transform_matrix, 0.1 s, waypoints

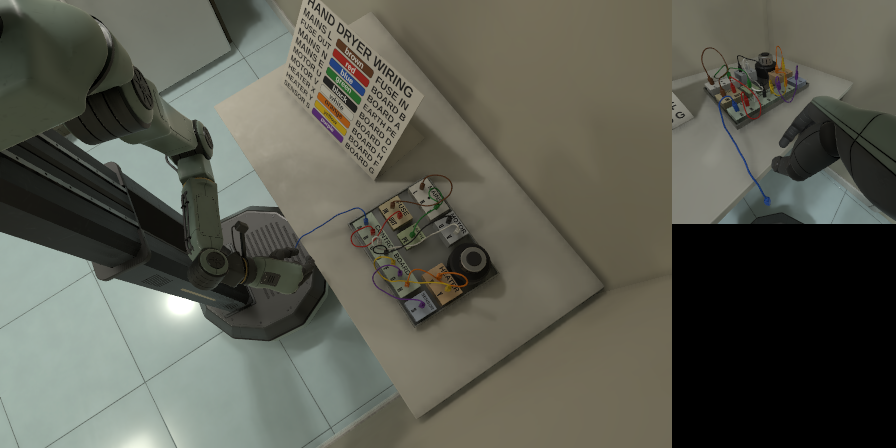R 224 -225 944, 42 35 -84, 56 -83 -6, 9, tips 19 36 149, 21 76 150, 8 53 89, -13 49 80. Base. Camera 280 -512 2045, 5 28 -96, 90 -43 -8
matrix: 0.718 0.558 0.416 0.224 0.443 -0.827 0.346 -0.225 0.537 -0.064 -0.841 0.944; gripper: 0.009; thumb: 0.019 0.036 0.149; index: 0.021 0.076 0.150; middle: 0.008 0.053 0.089; ring: -0.013 0.049 0.080
base: 0.000 0.000 0.000

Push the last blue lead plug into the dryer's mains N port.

matrix: 0.707 0.575 0.410 0.207 0.464 -0.816 0.345 -0.223 0.534 -0.054 -0.844 0.922; gripper: 0.010; index: 0.020 0.077 0.150; ring: -0.013 0.049 0.079
base: 0.001 0.000 0.001
